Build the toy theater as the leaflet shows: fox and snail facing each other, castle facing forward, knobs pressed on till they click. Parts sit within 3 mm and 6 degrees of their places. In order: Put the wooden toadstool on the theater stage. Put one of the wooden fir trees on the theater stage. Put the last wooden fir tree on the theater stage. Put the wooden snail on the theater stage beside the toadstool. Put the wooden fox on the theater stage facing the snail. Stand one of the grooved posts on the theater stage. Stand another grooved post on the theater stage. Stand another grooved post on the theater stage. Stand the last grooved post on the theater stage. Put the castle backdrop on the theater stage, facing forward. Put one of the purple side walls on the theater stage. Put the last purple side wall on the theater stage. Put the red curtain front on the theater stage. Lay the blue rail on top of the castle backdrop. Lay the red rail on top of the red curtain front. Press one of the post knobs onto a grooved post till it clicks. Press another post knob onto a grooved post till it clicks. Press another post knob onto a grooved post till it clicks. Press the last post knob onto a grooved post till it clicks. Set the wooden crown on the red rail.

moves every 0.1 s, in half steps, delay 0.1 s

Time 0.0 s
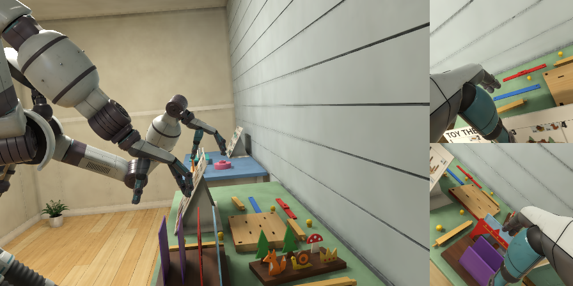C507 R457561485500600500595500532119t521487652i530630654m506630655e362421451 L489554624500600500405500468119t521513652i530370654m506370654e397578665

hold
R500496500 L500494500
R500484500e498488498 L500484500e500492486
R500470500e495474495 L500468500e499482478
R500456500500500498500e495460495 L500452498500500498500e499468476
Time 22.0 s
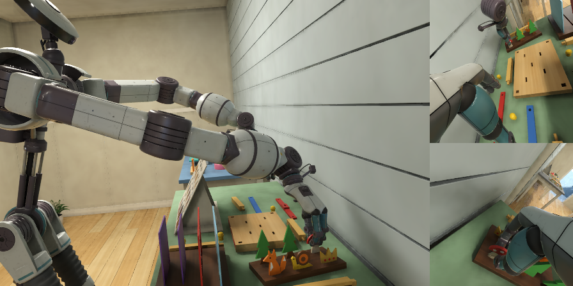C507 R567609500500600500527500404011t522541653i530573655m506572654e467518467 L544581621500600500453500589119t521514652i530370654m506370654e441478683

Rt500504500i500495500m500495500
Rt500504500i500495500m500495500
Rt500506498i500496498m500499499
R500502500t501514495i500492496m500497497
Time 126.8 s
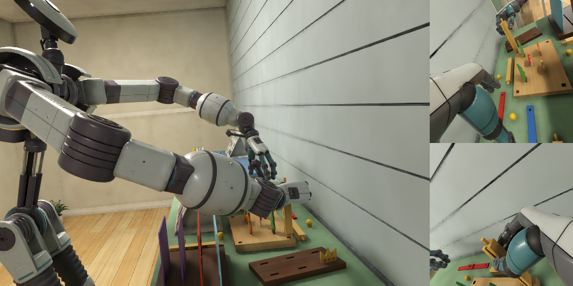C507 R553579522498536593600500502019t522536653i530575655m506576654e439517417 L544581621500600500453500589119t521514652i530370654m506370654e441478683

hold
hold
R500500502500500502500
R502502504t503522494
R502502504500500502500
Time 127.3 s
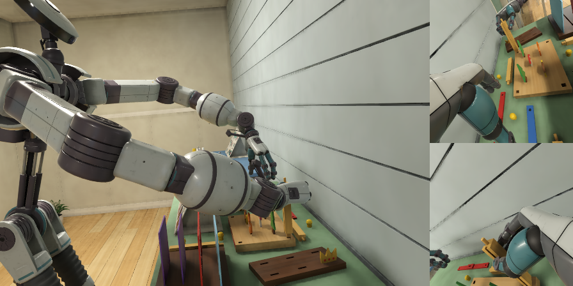C507 R553579523498536593600501502019t522536653i530575655m506576654e439517417 L544581621500600500453500589119t521514652i530370654m506370654e441478683

R502504502
R502502500
R500504500
R498508500
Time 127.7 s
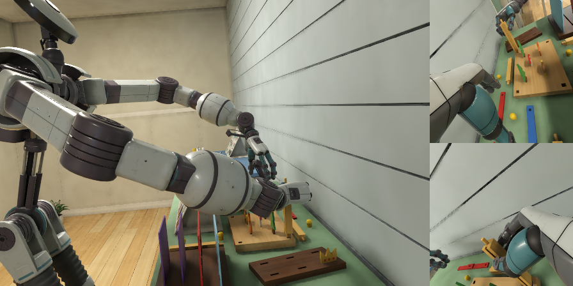C507 R553580523498536593600501502019t522536653i530575655m506576654e439517418 L544581621500600500453500589119t521514652i530370654m506370654e441478683

R500510498
R500510498
R500510500
R498510502t503519494i499488495m501495498
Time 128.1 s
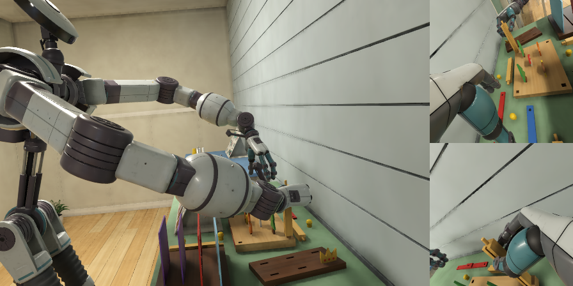C507 R553582523498536593600501502019t522536653i530575655m506576654e439518419 L544581621500600500453500589119t521514652i530370654m506370654e441478683

R498510502t502515496i499490497m501496499
R498510500
R500510500t503516496i500489497
R500508500t503518495i500487496m500494498
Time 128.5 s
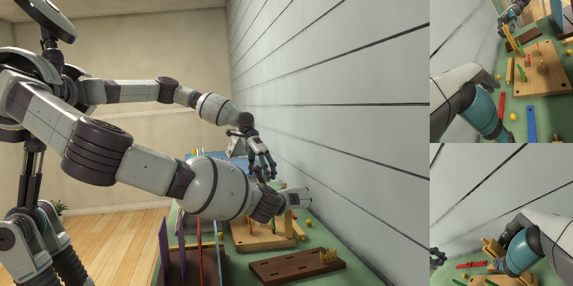C507 R553584523498536593600501502019t522536653i529575655m506576655e439520419 L544581621500600500453500589119t521514652i530370654m506370654e441478683

R500506500t503520494i500486495
R500500500t502521493i499485494
Ri499485495
Rm500494497
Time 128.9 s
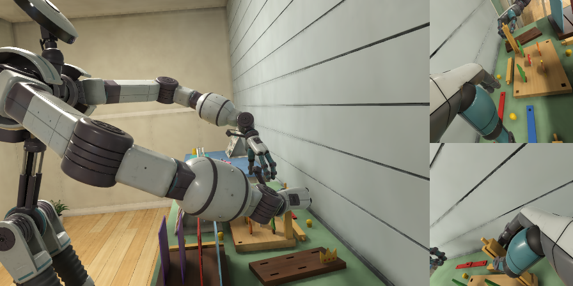C507 R553584523498536593600501502019t522537653i529575655m506576654e439520419 L544581621500600500453500589119t521514652i530370654m506370654e441478683

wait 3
Rt502517495i500488496m500495498
Rt501506499i500495499m500498500
Rt500499500i500501500m500501500
hold
Ri500501500
Rt500500499i500501500m500501500
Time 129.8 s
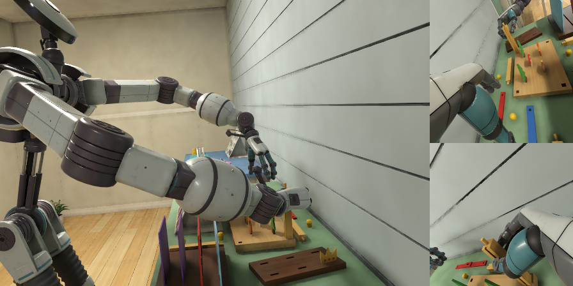C507 R553584523498536593600501502023t522534653i529577655m506578654e439520419 L544581621500600500453500589119t521514652i530370654m506370654e441478683

Rt500498500i500503500m500503500
Rt500494500i500508499m500508500
Rt500491500i500511499m500510500
Rt500489500i500512500m500511500
Rt500489500i500511500m500511500
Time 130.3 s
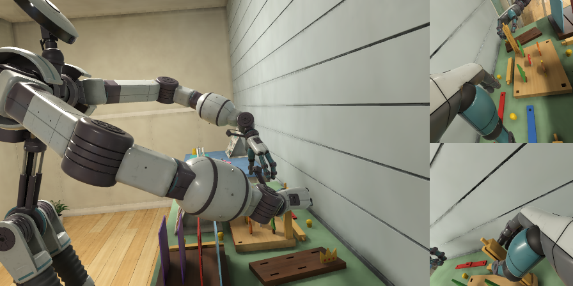C507 R553584523498536593600501502039t522527653i529586654m506587654e439520419 L544581621500600500453500589119t521514652i530370654m506370654e441478683

Rt500493500i500508500
Rt500498500
hold
hold
hold
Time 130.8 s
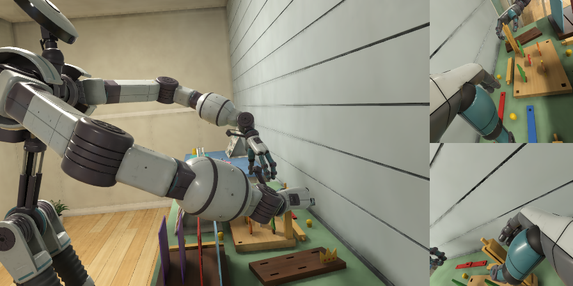C507 R553584523498536593600501502055t522520653i529596654m506596654e439520419 L544581621500600500453500589119t521514652i530370654m506370654e441478683

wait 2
R500500498
R500498492
R500494482
R499486466
R499478454
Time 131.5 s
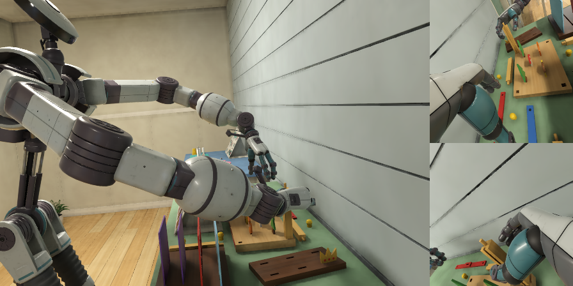C507 R553583521498536593600501502055t522520653i529596654m506596654e439519419 L544581621500600500453500589119t521514652i530370654m506370654e441478683

R497464446
R495454448
R495464464
hold
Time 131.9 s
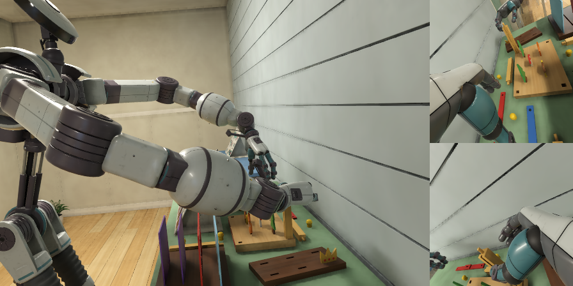C507 R552576510498536593600501501055t522520653i529596654m506596654e436513413 L544581621500600500453500589119t521514652i530370654m506370654e441478683

hold
hold
R502498500
hold
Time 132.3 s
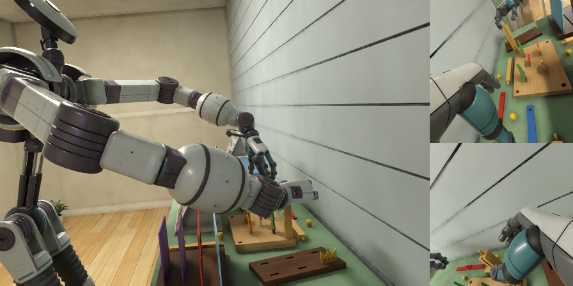C507 R552575510498536593600501502055t522520653i529596654m506596654e435511411 L544581621500600500453500589119t521514652i530370654m506370654e441478683

hold
hold
R500500498
hold
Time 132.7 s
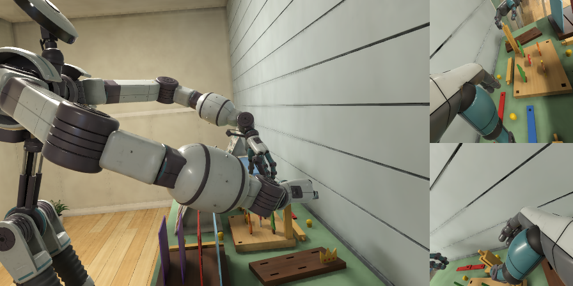C507 R552575510498536593600501502055t522520653i529596654m506596654e435511411 L544581621500600500453500589119t521514652i530370654m506370654e441478683

hold
hold
R494486496 L504498490500494500500t500497501i500503501m500503500
R488470490 L509496478500488500500t500494501i500506501m500507500e506498494
R484454482 L515494462500482500500t500491501i500509501m500510500
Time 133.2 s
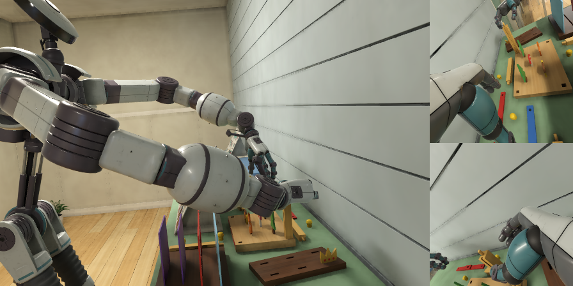C507 R552574509498536593600501502055t522520653i529596654m506596654e435511411 L544581621500600500452500588119t521513652i530371654m506370654e441477683

R479448477500498498500 L517494452500478500500t500490500i500510500m500510500
R477436475498494490500 L521492441500472500500t500490500i500510500m500510500e523470471
R473432479498488484500 L522492435500468498500t500490500i500510500m500511500e527466467
R478442487495482478500 L526492431502464498500t500489500i500510500m500511500e533462457
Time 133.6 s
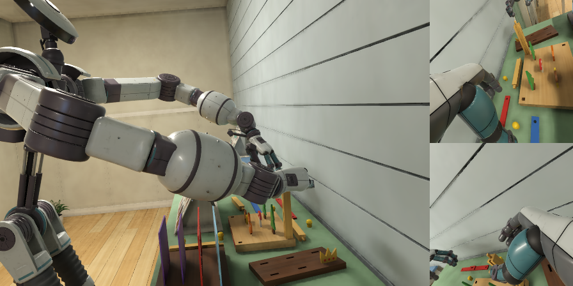C507 R548564505498537593600499503055t522520653i529596654m506596654e430504405 L547580612499600500439500580097t522501653i530384655m506383654e445474679

R484460492495478474500 L526492431502464500500t500489500i500510500m500511500e537456445
R490470498495476472500 L530488429500464498500t500489500i500511500m500511500e540448433
R492476500495478472500 L528490429500466498500t500489500i500511500m500511500e542442423
R492482502495480474500 L522496431500468498500t500490500i500511500m500511500e544438411
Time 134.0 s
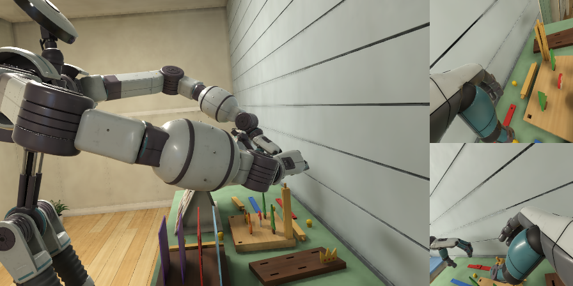C507 R544554503492541591597482517055t522520653i529596654m506596654e428502402 L553578598499600500422500562070t522488653i530397655m506397654e452466669

R490482502495480474500 L520496435502468500500t500491500i500511500m500511500e540444413
R490476500495480474500 L520496435502468498500t500491500i500506500m500505500e532472429
R486482500493478474500 L520510431502466500500t500492500i500506500m500505500e529520451
R490474504493478472500 L522518425500464498500t500499500m500502500e525556465
